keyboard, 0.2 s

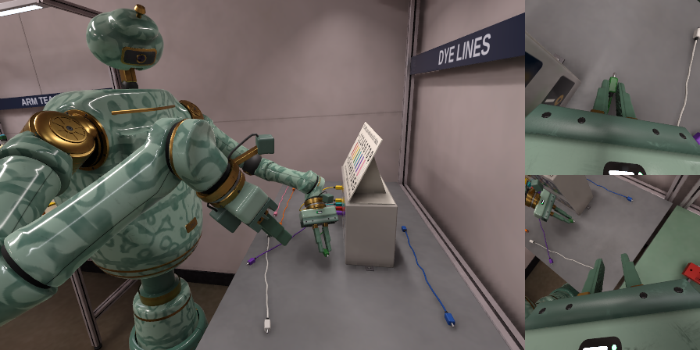R 6 222 417, 54 78 33, 53 -1 -85, 30. L 155 466 752, 8 79 -61, -99 0 -12, 13. Base. Camera 528, -2 28 96, 100 8 0

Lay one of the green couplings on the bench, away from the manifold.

L> a10 r20 s33 e3 x13
